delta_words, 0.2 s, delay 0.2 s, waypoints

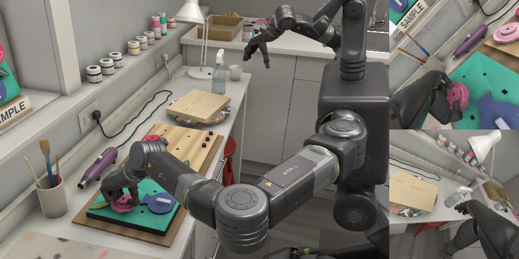R 256 515 1452, 0 100 -1, -66 0 75, 96, tips 15 -12 123, 21 106 124, 4 106 125, -13 107 122, -28 104 102. L -195 687 782, 1 100 -1, 91 -1 -41, 18, tips 17 -24 107, 18 -68 108, 7 -45 63, -11 -43 56, -22 -42 51. Base. Camera 1500, 0 50 87, 100 -1 0

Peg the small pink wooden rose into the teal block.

R right 0 tipaway 0 L down 4 near 2 cw 4 close 15t500492497i502511496m500501501r501501500l501501501 B500500500
